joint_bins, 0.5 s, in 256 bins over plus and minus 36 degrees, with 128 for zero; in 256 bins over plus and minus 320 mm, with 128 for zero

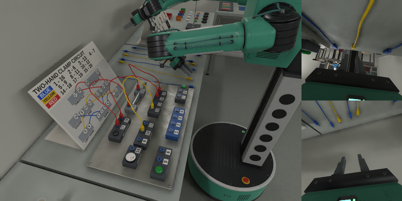R joints 84 30 -90 94 31 -70 -101, 778 -128 230, 81 -6 -59, 8 100 0, 39. L joints 79 9 -113 87 131 -87 60, 363 -8 49, -80 12 -59, -15 -99 0, 23. Torso joints 657. Base. Camera 281 1007 684, 23 -73 -65, -96 -29 -1

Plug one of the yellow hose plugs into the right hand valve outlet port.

128 128 128 128 128 128 128 90 120 125 126 120 122 129 121 53 128 128 128 128
